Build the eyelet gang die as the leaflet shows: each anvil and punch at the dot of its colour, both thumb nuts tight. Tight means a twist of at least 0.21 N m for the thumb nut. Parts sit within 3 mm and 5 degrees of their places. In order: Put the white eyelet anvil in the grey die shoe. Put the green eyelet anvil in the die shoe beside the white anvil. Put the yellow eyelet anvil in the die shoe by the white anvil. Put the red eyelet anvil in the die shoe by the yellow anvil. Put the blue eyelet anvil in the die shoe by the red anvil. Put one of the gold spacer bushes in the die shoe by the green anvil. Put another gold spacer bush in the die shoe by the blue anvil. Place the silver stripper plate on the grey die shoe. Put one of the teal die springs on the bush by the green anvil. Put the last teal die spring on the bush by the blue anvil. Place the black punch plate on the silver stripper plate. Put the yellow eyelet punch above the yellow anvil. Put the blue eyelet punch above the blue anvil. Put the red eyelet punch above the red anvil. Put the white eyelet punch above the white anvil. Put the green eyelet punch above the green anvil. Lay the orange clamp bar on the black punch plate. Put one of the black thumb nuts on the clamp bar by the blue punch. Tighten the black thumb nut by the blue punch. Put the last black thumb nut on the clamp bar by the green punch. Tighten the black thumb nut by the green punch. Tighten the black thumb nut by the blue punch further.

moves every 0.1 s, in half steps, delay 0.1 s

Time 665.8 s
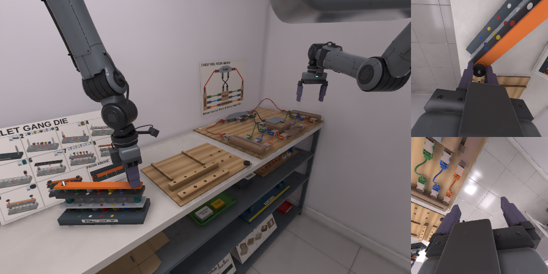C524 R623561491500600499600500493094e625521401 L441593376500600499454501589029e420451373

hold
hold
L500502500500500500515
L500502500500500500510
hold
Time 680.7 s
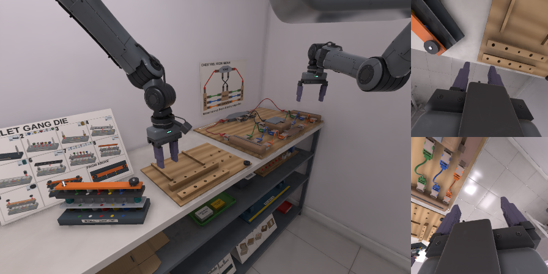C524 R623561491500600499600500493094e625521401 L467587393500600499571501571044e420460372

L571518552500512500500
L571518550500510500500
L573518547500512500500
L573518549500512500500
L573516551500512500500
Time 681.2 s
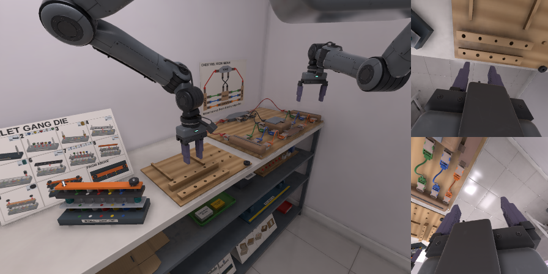C524 R623561491500600499600500493094e625521401 L487592406500600499578500562044e428486376

L573516551500512500500e557572547
L573518549500512500500
L571518550500512502500
L571516548500510500500
L573514547500510500500
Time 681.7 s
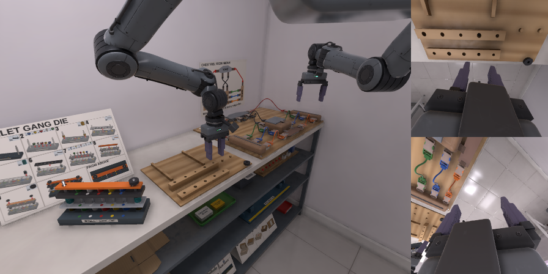C524 R623561491500600499600500493094e625521401 L507597420500600499585501553044e444505387

L573514547500512500500
L575516549500512500500
L571518550500512500500
L571518548500512500500
L569520546502512500500
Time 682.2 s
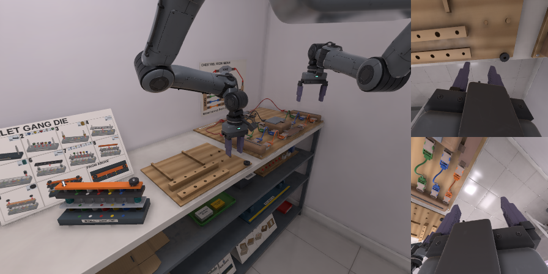C524 R623561491500600499600500493094e625521401 L529602435500600499591501542044e467517402

L560536541502510500500
L549552531500508500500e559506525
L530558517
L511556505
L498546498
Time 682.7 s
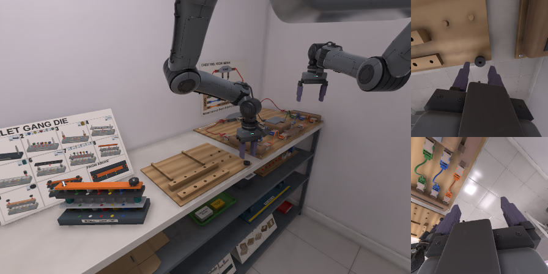C524 R624561491500600499600500493094e625521401 L542612444500600499593501536044e480519408

L496532500
L498516502
hold
hold
L498500500
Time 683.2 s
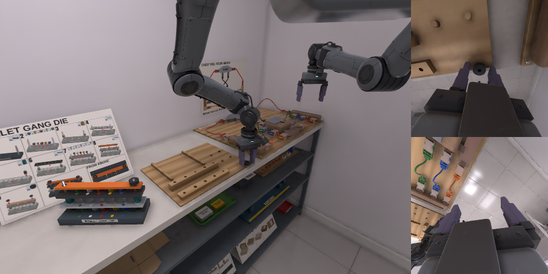C524 R623561491500600499600500493094e625521401 L541620443500600499593500536044e482520407

hold
L500504500
L500508500
L500506500
hold
hold
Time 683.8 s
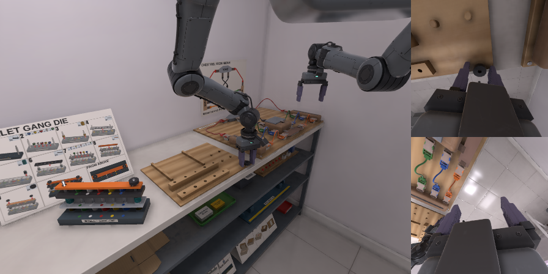C524 R623561491500600499600500493094e625521401 L541621443500600499593501536044e482520407

L500500500500500500493
hold
hold
L500500500500500500504
L500500500500500500493
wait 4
L500500502500500500504
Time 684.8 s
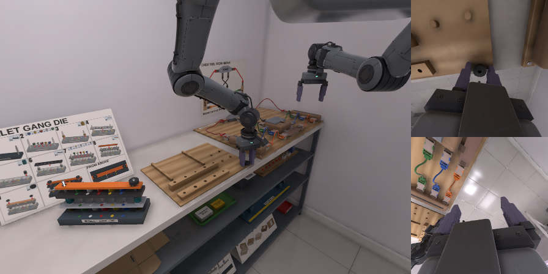C524 R623561491500600499600500493094e625521401 L541621443500600499593500536038e482520407

L500500502500500500493
hold
hold
hold
hold
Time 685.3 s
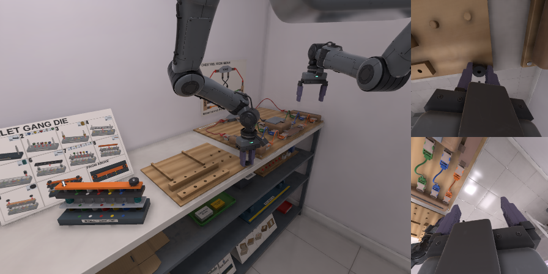C524 R623561491500600499600500493094e625521401 L541621444500600499593500536032e482520407

hold
hold
L500500500500500500493
L500500500500500500504
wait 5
L500480500
L498456498
L485434495500496500500e470488501
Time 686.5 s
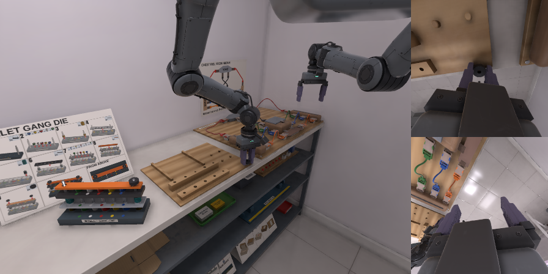C524 R623561491500600499600500493094e625521401 L541618444500600500593500536028e482520407

L471422491500492500500
L450432483500492502500
L433454472498490502500
L422470465498490500500
L416476466498490500500
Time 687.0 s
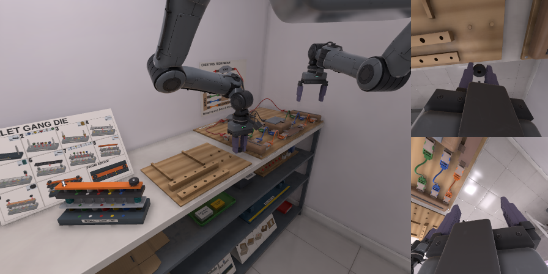C524 R623561491500600499600500493094e625521401 L529601439500600500590500543028e469516404

L414480466500490500500
L412480466500488500500
L414482464500488500500e424454461
L416482466500490500500
L418482466498490500500
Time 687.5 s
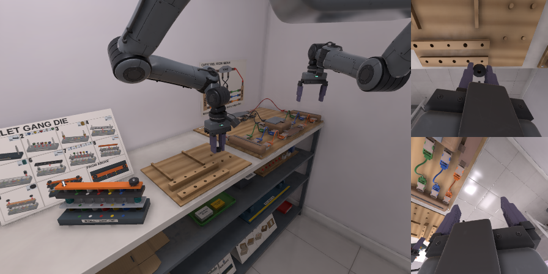C524 R623561491500600499600500493094e625521401 L506596429499600500586500552028e448507392

L418480466498490500500
L419480468500490500500
L415482468500490500500
L414482466500490500500
L414480466500488500500
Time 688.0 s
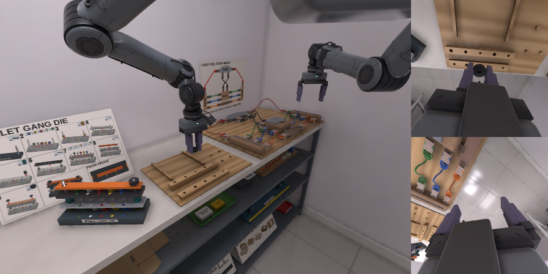C524 R623561491500600499600500493094e625521401 L483590420499600499580501560028e431490381

L416478466500488500500
L416478466500490498500
L416480466500490498500
L416480466500490500500
L416480466500490500500
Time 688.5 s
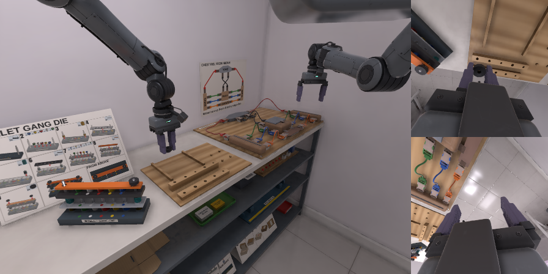C524 R623561491500600499600500493094e625521401 L459585410500600499573501568028e421465374

L416480464500490500500
L416484462500490500500
L416490462500490500500
L414494460500492500500
L414496458500492500500
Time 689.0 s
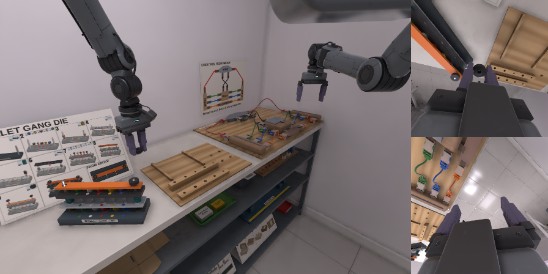C524 R623561491500600499600500493094e625521401 L436580400500600499567501575028e420443373

L414500458500492500500
L414502458500492502500
L416500460500492502500
L418500460500492500500
L416500460500494500500
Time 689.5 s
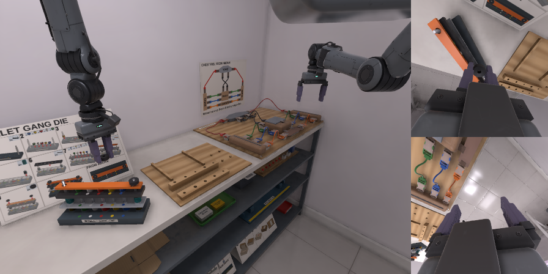C524 R623561491500600499600500493094e625521401 L413580389500600499561501579028e421437373

L416500460500494500500
L418500458500492502500
L424502459500492502500
L443516469500494500500
L464530483
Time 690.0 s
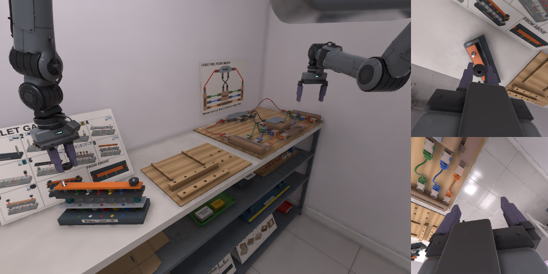C524 R623561491500600499600500493094e625521401 L391581377500600499556501583028e421440372

L483536492
L494530499
L500516502
L500504502
L500500500
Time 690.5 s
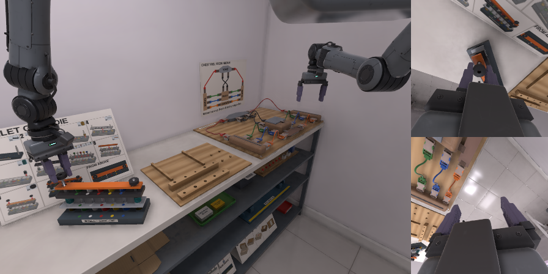C524 R623561491500600499600500493094e625521401 L387588376500600499555501584028e420448371

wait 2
L500502500
L500506500
L500508500
L500506500
L500506500
L500506500
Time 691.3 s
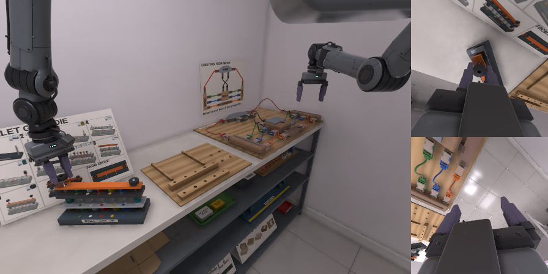C524 R623561491500600499600500493094e625521401 L387589376500600499555501584028e420450370

hold
hold
hold
L500502500
L500504500
L500506500
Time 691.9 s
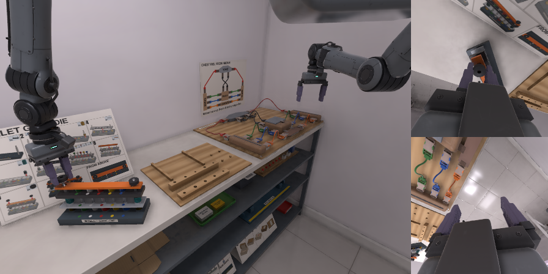C524 R623561491500600499600500493094e625521401 L387590376500600499555501584028e420451370

L500508500
L500508500
L500508500
L498506500
L500504500
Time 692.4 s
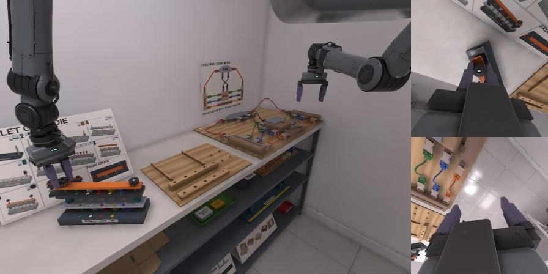C524 R623561491500600499600500493094e625521401 L387592376500600499555501584029e420453370

hold
hold
L500504500500542500500
L500504500500586500500
L500504500500602500500
L500504500500604500500
